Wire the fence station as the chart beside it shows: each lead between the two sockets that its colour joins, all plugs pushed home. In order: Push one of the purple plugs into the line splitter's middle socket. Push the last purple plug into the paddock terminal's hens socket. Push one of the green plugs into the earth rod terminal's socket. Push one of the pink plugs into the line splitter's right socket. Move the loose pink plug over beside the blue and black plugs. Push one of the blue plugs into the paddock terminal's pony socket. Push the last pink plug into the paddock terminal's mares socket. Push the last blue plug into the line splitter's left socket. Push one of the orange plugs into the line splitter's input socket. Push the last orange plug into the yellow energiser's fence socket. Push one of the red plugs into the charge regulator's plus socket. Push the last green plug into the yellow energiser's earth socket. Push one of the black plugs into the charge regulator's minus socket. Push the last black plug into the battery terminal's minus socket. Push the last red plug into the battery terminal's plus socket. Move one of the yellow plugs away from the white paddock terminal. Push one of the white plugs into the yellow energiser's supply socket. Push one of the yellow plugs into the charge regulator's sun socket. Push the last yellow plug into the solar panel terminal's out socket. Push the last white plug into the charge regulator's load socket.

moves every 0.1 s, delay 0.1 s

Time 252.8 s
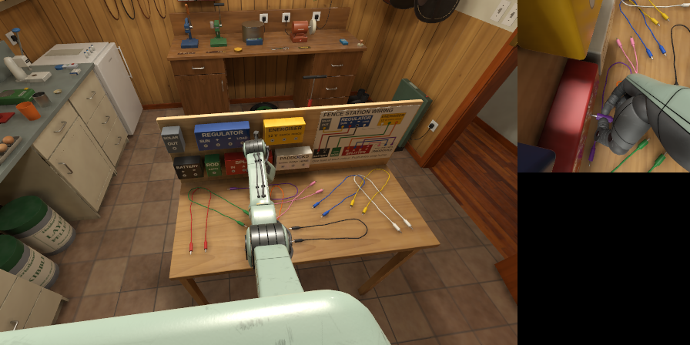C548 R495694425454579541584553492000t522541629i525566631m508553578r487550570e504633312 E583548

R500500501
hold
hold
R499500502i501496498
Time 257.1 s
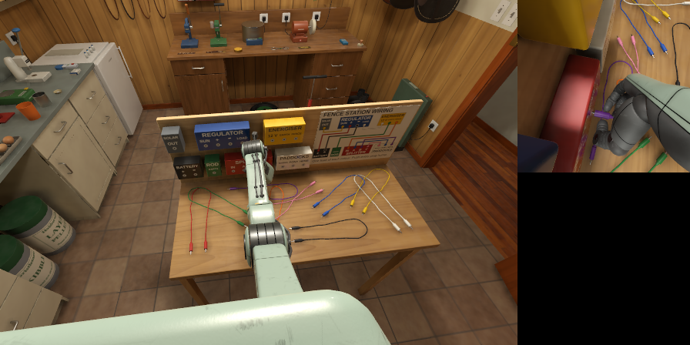C548 R494695425454579541584553492010t522536629i524577631m508553590r487548580e503632312 E583548

Rt500504500i500495500
Rt500503500i501495500
Ri501495500
Rt500501500i501495500
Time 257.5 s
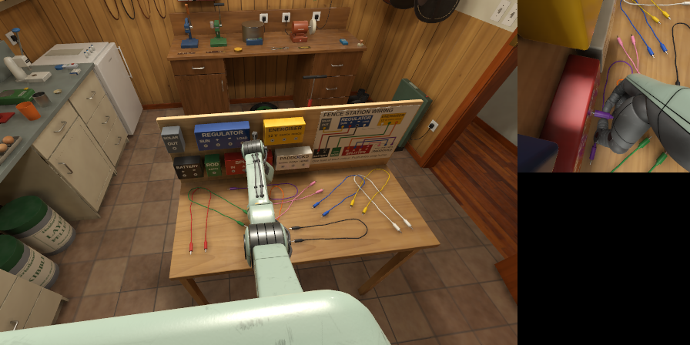C548 R494696425454579541584553492003t522540629i524572631m508553590r487548580e503632312 E583548

Rt500503500i500500499
Rt500503498i500495497m500500499r500500499
Rt501509495i502490494m500500496r500500497
Rt502515492i503483491r500500496
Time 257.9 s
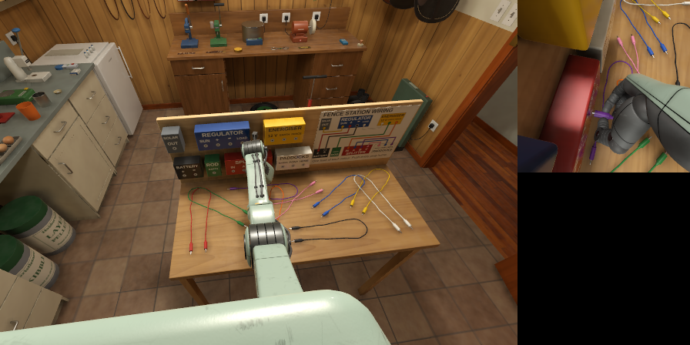C548 R494695425454579541584553492001t522541629i524570631m508553589r487548579e503632312 E583548

Rm500500496r500500496
Rm500500496r500500496
Rt501514493m500500496r500500497
Rm500500496r500501497
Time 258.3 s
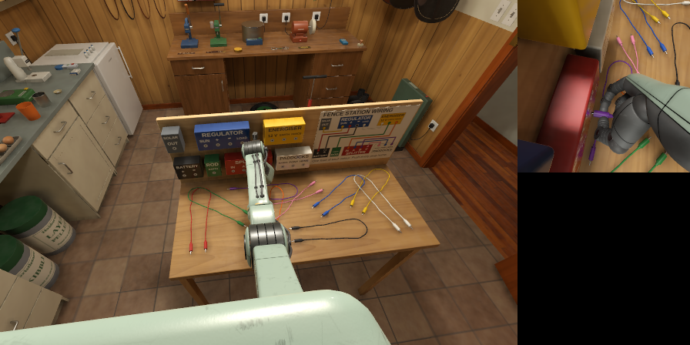C548 R494696424454579541584553491000t523543628i530567630m508553584r487548574e503632312 E583548

Rm500500496r500501497
hold
R498497502501499500500t501515493i497485492m500500497r500501497
R498497503
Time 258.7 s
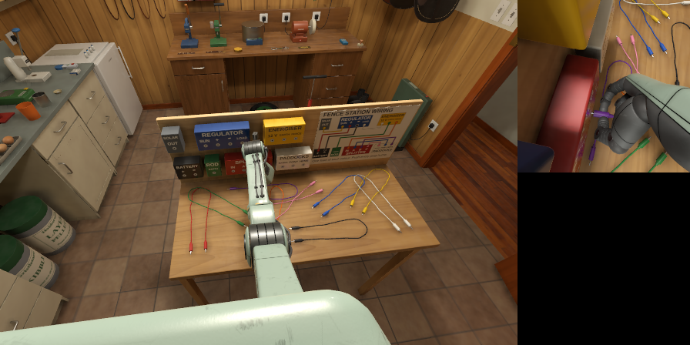C548 R494696424454579541584553491000t523543628i531567630m508553579r487549571e503632312 E583548

R498498503m500501498r500501498
R499499503
R499499504t503515492i502484491m500501499r500502499
R499498505
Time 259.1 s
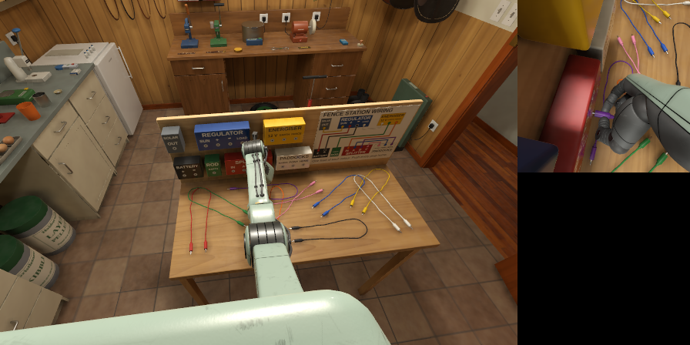C548 R494696425454579541584553492000t521543628i526568631m508554576r487550568e503632313 E583548

R498498505
R498499505
R498499506
R498498506
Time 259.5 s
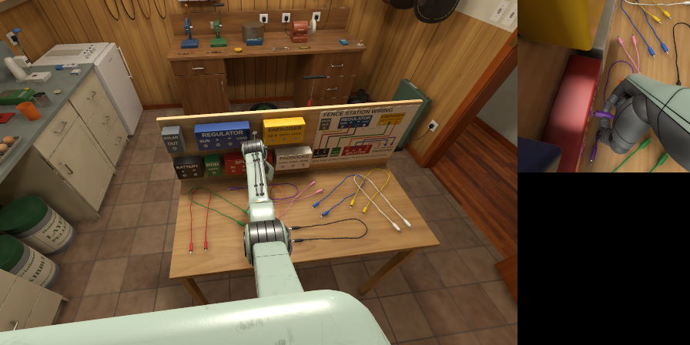C548 R494696426454579541584553492000t521543627i524568630m508554576r487552567e503631313 E583548

hold
hold
R499499506
hold
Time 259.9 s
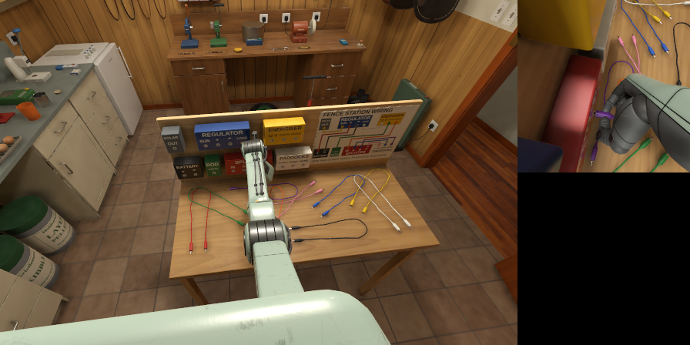C548 R494696426454579541584553492000t520543627i524568630m508554576r487552567e503631314 E583548

R499499505
R499500505
hold
R500500506
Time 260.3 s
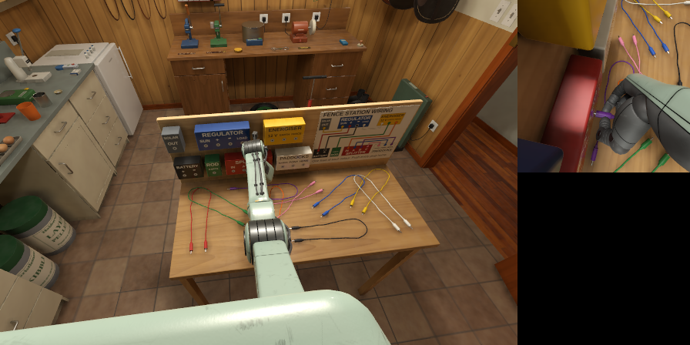C548 R494696426454579541584553492000t520543627i525568630m508554576r487552567e503630314 E583548

hold
hold
R499500506
hold
R499499507
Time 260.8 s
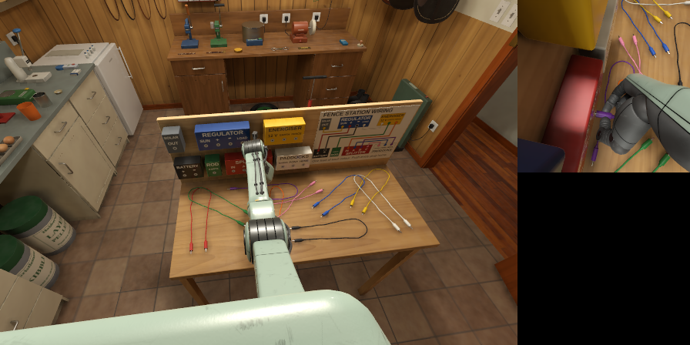C548 R494696427454579542584553492000t520543627i525568630m508554576r487552567e503630315 E583548

hold
R499500508
hold
hold
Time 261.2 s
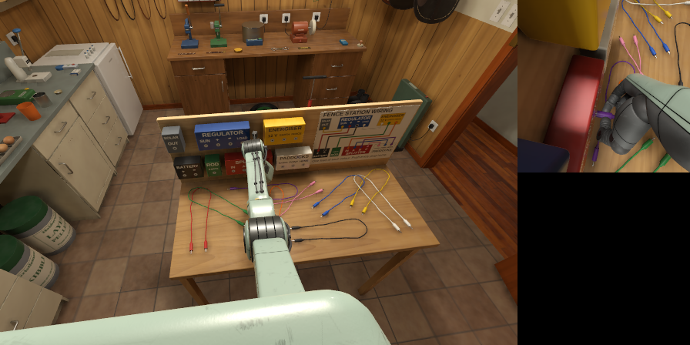C548 R494696427454579541584553492000t519544627i525568630m508554576r487552567e503629315 E583548

R500500507
R500499508
R499499509
hold
R499499509
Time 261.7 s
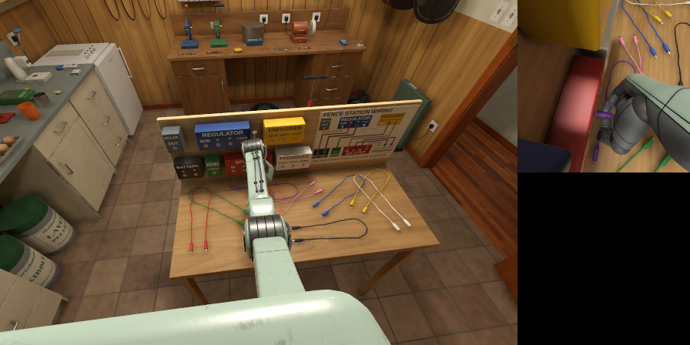C548 R494696428454579541584553492000t519544626i525568630m508554576r487552567e503628316 E583548

hold
hold
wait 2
R499499508
R499499509
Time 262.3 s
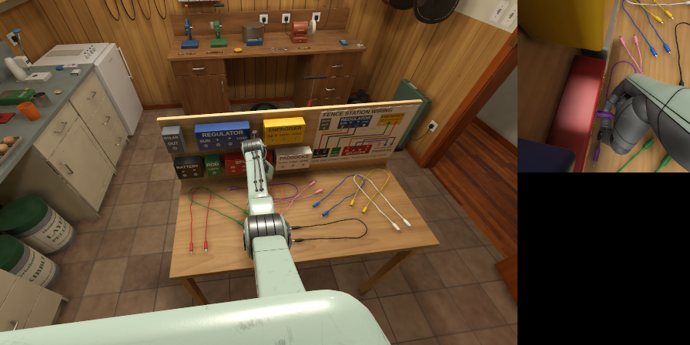C548 R494696428454579542584553492000t518544626i525568630m508554576r487552567e503628316 E583548

hold
R499499509
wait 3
R500499507
R500499505
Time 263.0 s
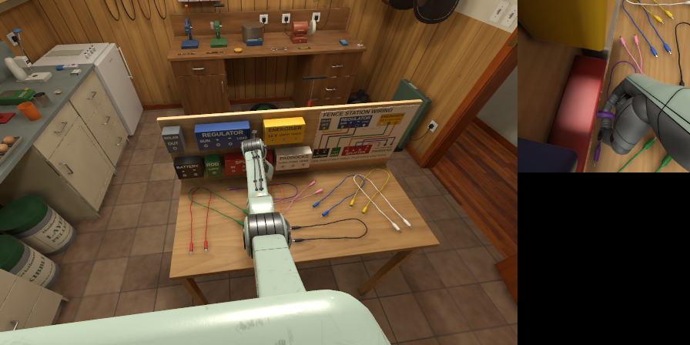C548 R494696429454579542584553492000t518544626i525568630m508554576r487552567e503627317 E583548

R500499503
R500499502
R500499500
R501499499
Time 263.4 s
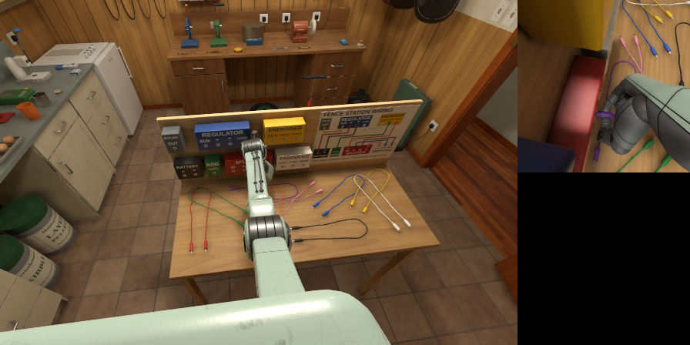C548 R494696428454579542584553492000t519544626i525568630m508554576r487552567e503629315 E583548

R501500498
R501500496
hold
hold
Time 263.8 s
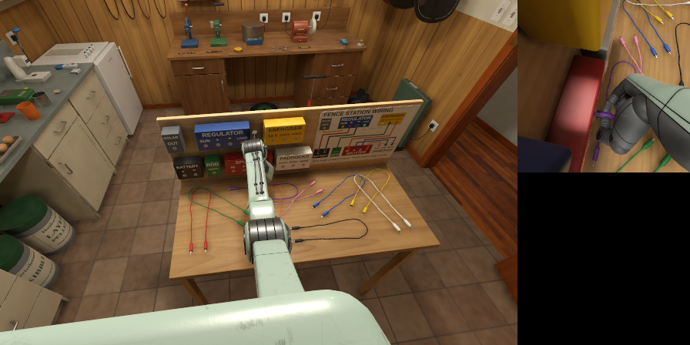C548 R494696427454578542584553492000t520544627i524568631m508554576r487552567e503630313 E583548

R501500498t504514494
R501500499t503509497i502490494m500499503r500499503
Rt502499500i500501497m500500507r500497507
Rt502493502i499509500m500499512r500498507
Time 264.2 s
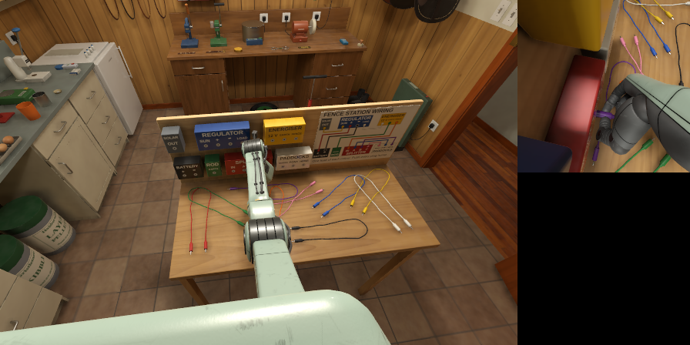C548 R494696427454579541584553492000t520543627i524568631m508554577r487552568e503630314 E583548

Rt503492502i499510500r500499507
R500500500t502492502i499508501r500499506
Rt500497500i499503500m500500503
hold
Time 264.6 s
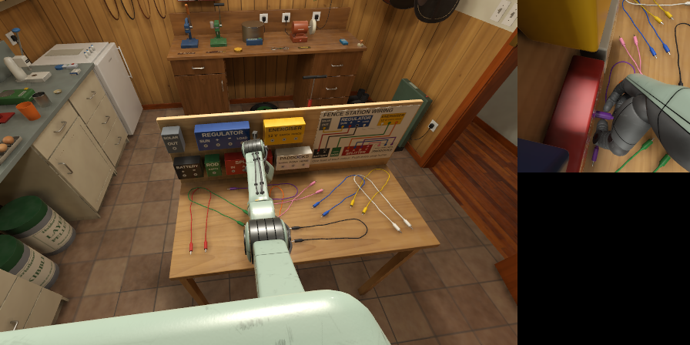C548 R494696427454579541584553492011t523535629i523578631m508552588r487549578e503630314 E583548

Ri500499500
Rt500501500m500500502
hold
hold
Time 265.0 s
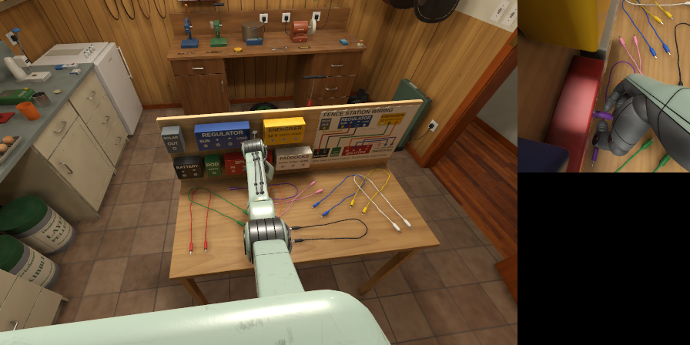C548 R494696427454579541584553492011t522535629i523578631m508552589r487548579e503630314 E583548

R501498498
R503496496m499501501
R507491492
R509487487m500500499
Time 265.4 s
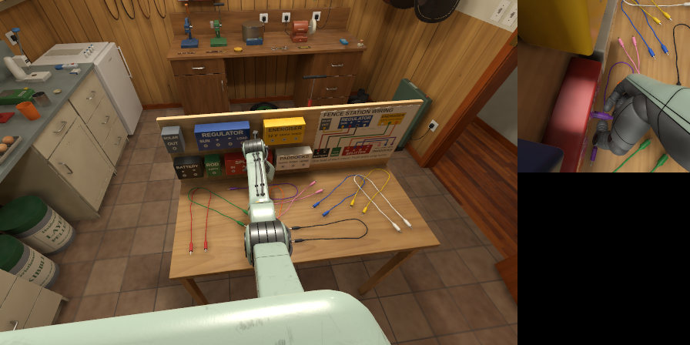C548 R495695425454579541584553492010t522535629i523578631m508552591r487548579e504631312 E583548

R508489478500498499500
R505493472501495499500
R502497473501491498500
R500500478502488497500
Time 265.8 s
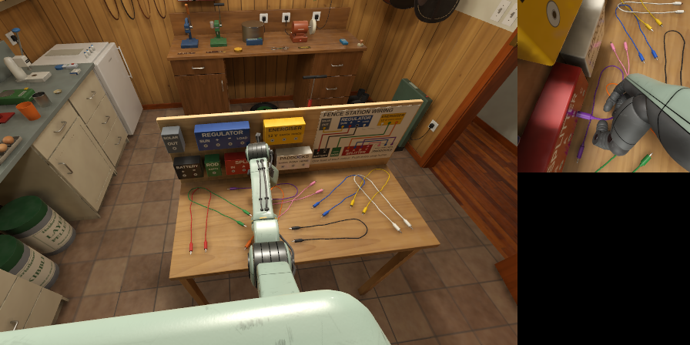C548 R498690415453579540585552497010t522535629i523577631m508552590r487548579e505641304 E583548

R498501484502487496500
R496500487502486496500
R495499489502486496500
R495500490502486496500
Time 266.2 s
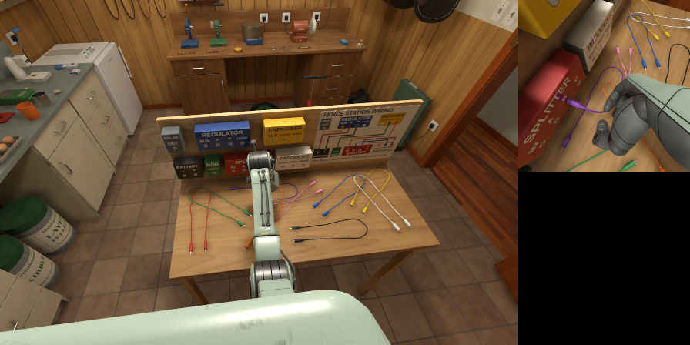C548 R496690407451581533587546516010t522535629i523577631m508552590r487548579e506648295 E583548

R494500492502486496500
R494500492502487497500
R494500493502487497500
R494500494502486496500
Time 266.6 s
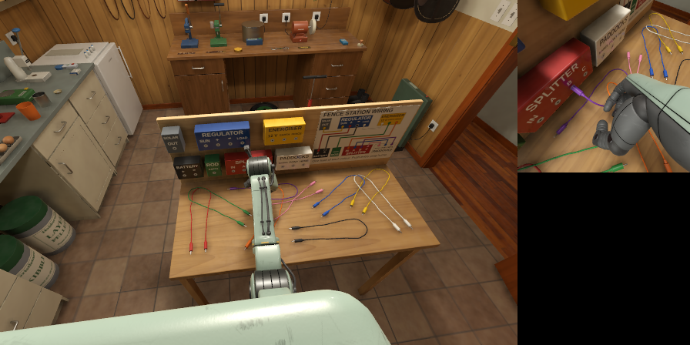C548 R493691403450583525584540535010t522535629i523577631m508552590r487548579e506651291 E583548

R493500494502486496500
R493499494502487496500
R493500494502487497500
R492500495503487497500
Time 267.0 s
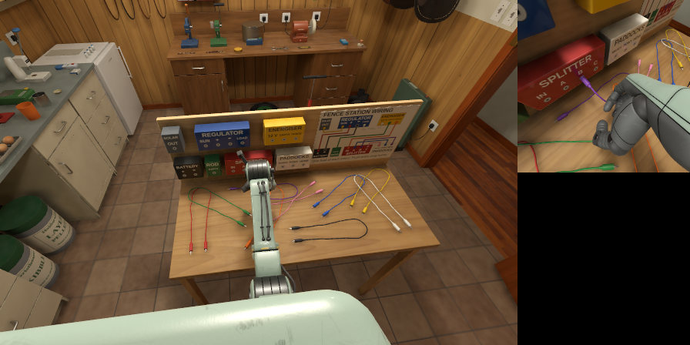C548 R490691400451586517578534553010t522535629i523577631m508552590r487548579e506653288 E583548

R492499496503487496500
R491500495502487496500
R491500496502488497500
R492500496502489497500
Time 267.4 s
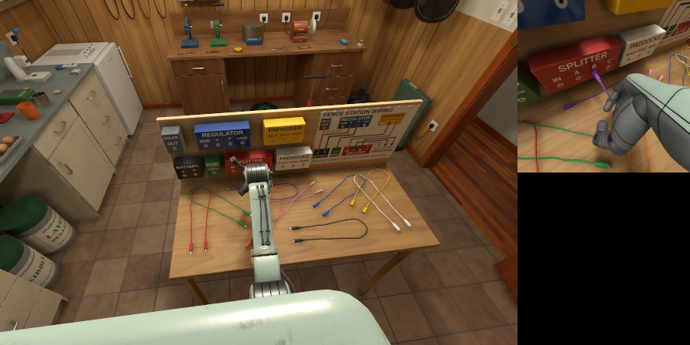C548 R486691397454588510567527569010t522535629i523577631m508552590r487548579e506655285 E583548

R494500497501491498500
R495500498501493498500
R496499499501495499500
R497500499500497499500
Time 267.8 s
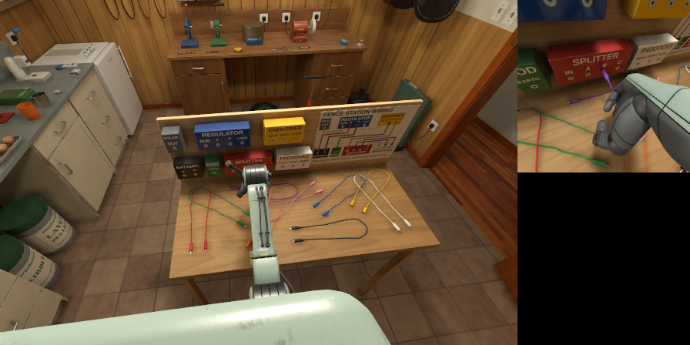C548 R484691395456590506558523578010t522535629i523577631m508552590r487548579e505655284 E583548

R499500499
hold
hold
R499500500501499500500t500498500i500502500
R498501500501497500500t500494501i499505500
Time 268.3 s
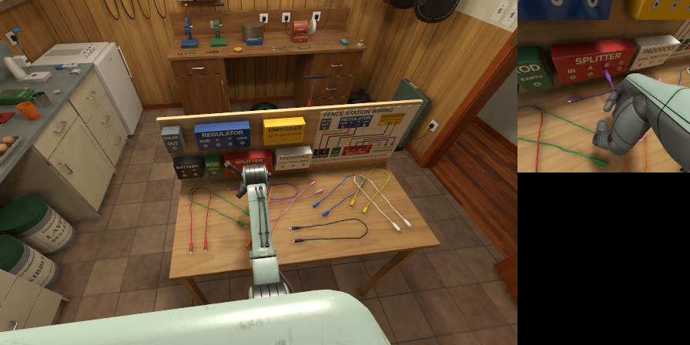C548 R483691395456590505557523579010t522535629i523577631m508552590r487548579e505655284 E583548

R497502500501495499500t500491501i499508499
R496503500502493497500t500490501i499510500
R494504499503491496500t498490505i498511505
R492505499504489496500t495490510i497510511
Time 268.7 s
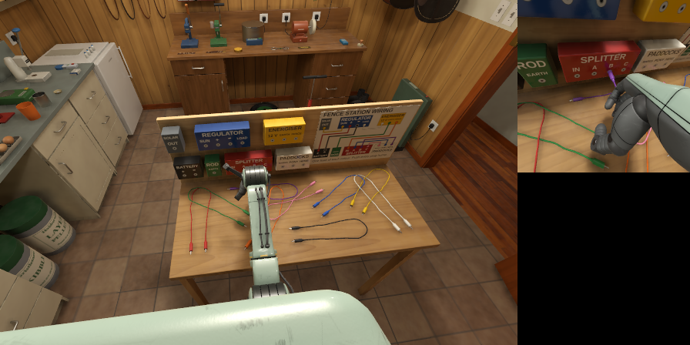C548 R482692395458591504552520583023t522526630i522586630m508552590r487548579e505656284 E583548

R492506500504488496500t497490514i498510515
R492507499504487496500t499491513i499505513
R492507500504487496500t503491508i500508507
R493507500504488496500t503489504i500509503
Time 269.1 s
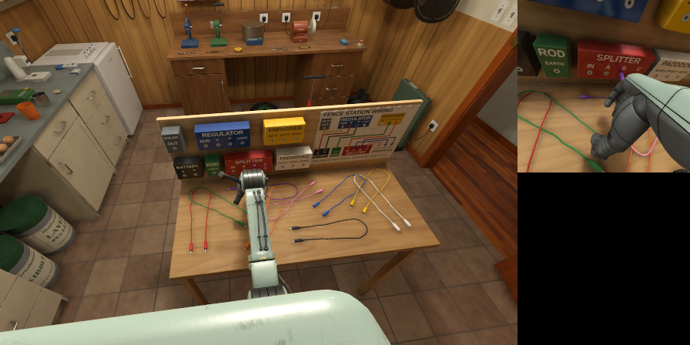C548 R479695394464593502536513592044t519513645i519600647m508552590r487548579e505657282 E583548

R492507500504488496500t502490501i500512501
R492508500504487496500t500488500i500512500
R492509501504487496500t499488500i500508501
R492511502504488496500t498490500i500510499
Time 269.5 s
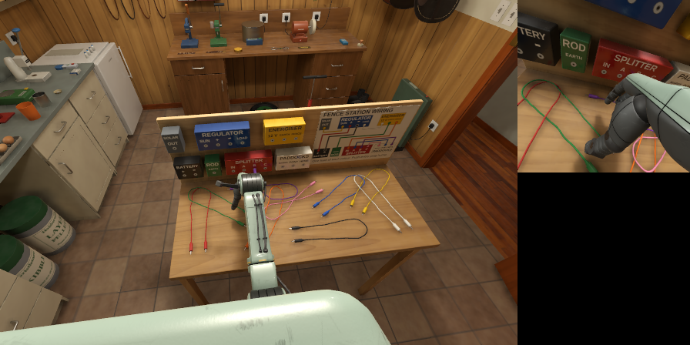C548 R476699394470595501518505598064t521500649i519614650m508552590r487548579e504657282 E583548

R492514503504488496500t499494499
R491516505503489496500
R494518509502493498500
R497518513
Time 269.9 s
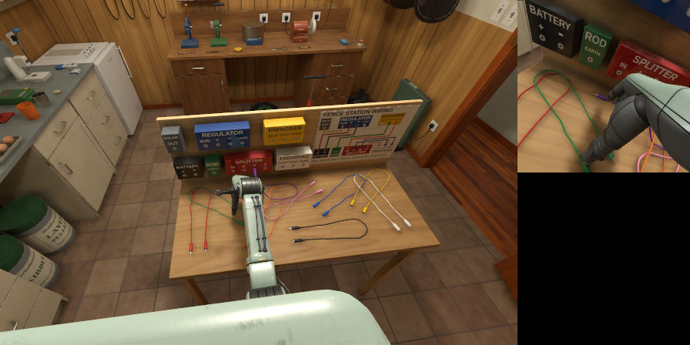C548 R473705396476597500500500600079t520490648i519623649m508552590r487548579e504656283 E583548

R499514515501500500500
R499510516
R498508515
R498506513
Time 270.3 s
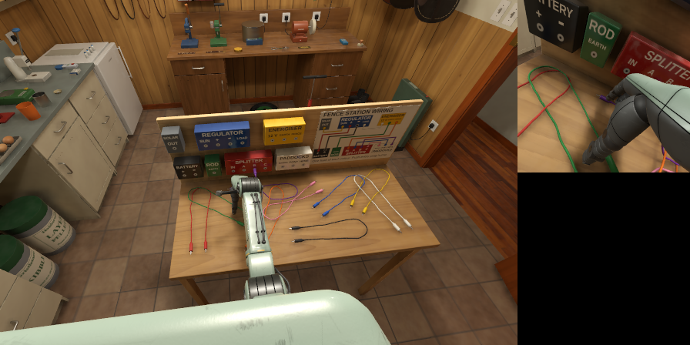C548 R472712402477597501497499600080t520489648i519623649m508552590r487548579e503653289 E583548

R499504511
R499504509
R499505507
R499505504
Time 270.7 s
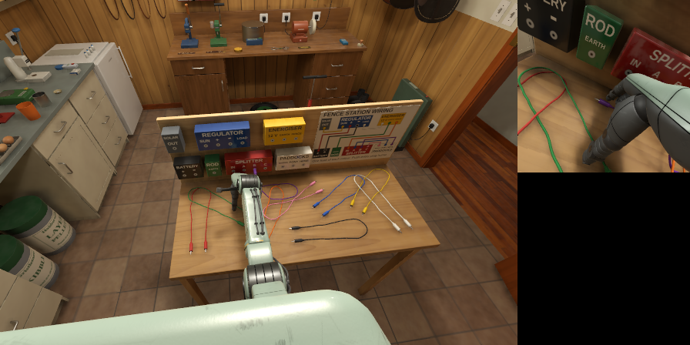C548 R472714407477597501498499600080t520489648i519623649m508552590r487548579e502649294 E583548

R500503502
R500502501
hold
R500500500
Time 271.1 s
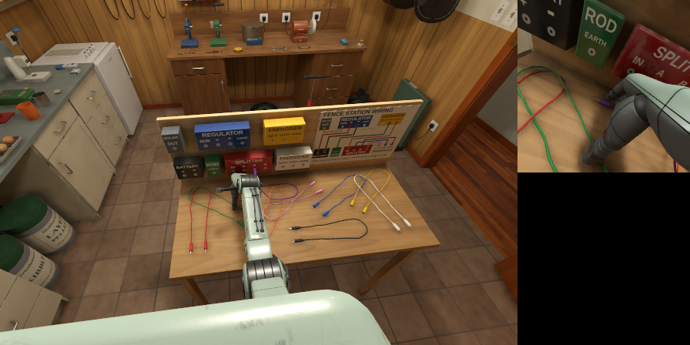C548 R471716409477597501498499600080t520489648i519623649m508552590r487548579e502647296 E583548

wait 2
R500500499
R500500498
R500500496
R501499494
